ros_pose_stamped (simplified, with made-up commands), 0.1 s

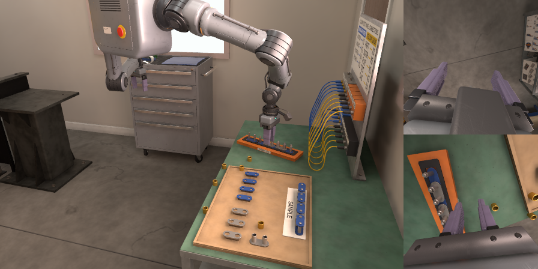R 350 -434 935, 1 0 -100, -99 -10 -1, 31. L 361 500 1008, 0 0 -100, 0 -100 0, 94. Base. Camera -776 -1092 1539, 66 63 -41, 68 -73 -2
right_pose: {position: {x: 0.3504, y: -0.4343, z: 0.9347}, orientation: {x: -0.742, y: 0.671, z: -0.003, w: 0.001}}
right_gripper: {position: 0.0314}
left_pose: {position: {x: 0.3606, y: 0.5004, z: 1.0075}, orientation: {x: 1.000, y: 0.000, z: 0.000, w: 0.001}}
left_gripper: {position: 0.0940}
base: {forward: 0.0000, left: 0.0000, turn_left: 0.000}

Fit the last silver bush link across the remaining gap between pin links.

right_pose: {position: {x: 0.3058, y: -0.4605, z: 0.9356}, orientation: {x: -0.752, y: 0.659, z: -0.002, w: 0.001}}
right_gripper: {position: 0.0284}
left_pose: {position: {x: 0.3606, y: 0.5005, z: 1.0076}, orientation: {x: 1.000, y: 0.000, z: 0.000, w: 0.000}}
base: {forward: 0.0001, left: 0.0001, turn_left: 0.000}
